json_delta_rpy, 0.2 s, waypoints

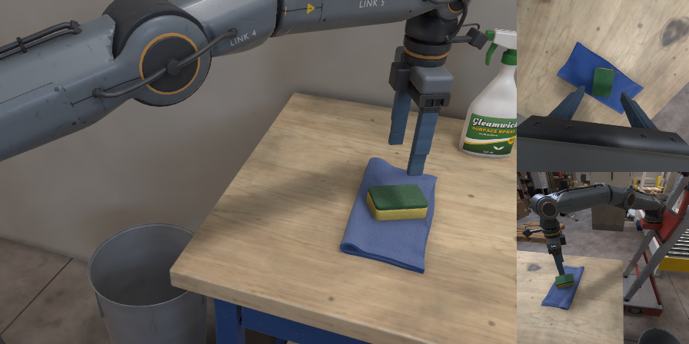R 570 620 1034, 0 -1 -100, 43 -90 1, 87. Camera 592 -181 1512, -28 78 -56, 94 34 1

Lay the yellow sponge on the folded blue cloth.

{"done": true}
